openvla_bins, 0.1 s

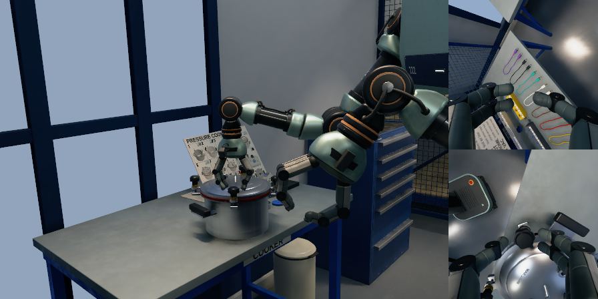R 29 108 1219, 4 98 20, -93 -3 36, 44, tips 0 -31 146, 12 30 147, -12 30 147. L 116 104 642, -55 81 21, 84 55 6, 25, tips 0 22 130, 12 -20 131, -12 -20 130. Base. Camera 556, -4 -98 -20

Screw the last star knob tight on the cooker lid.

128 132 128 128 128 128 90 128 128 128 128 128 128 128 128 128 128 128 128 128 128 128 50 128 128 128 128 128 128 128 128 128 128 128 128
